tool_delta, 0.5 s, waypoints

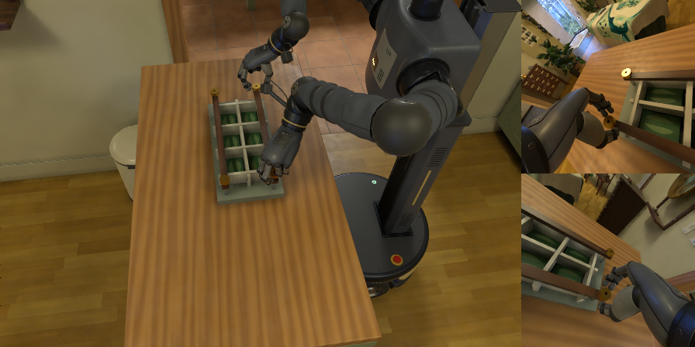R -13 838 983, 0 100 0, -100 0 7, 30, tips 14 25 124, 24 69 125, 7 70 125, -10 42 57, -22 41 52. L 31 838 654, 0 100 0, 59 0 81, 30, tips 17 -24 124, 24 -69 125, 6 -70 125, -10 -42 57, -22 -41 51. Base. Camera 930, 0 79 61, 100 0 0

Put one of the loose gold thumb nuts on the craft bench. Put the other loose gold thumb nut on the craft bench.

R501499500500500614503t501499500i499502500m500502500r499499507l501498507 L499499499500500614503t499501500i500498500m500498500r500501508l501502506 B500500500
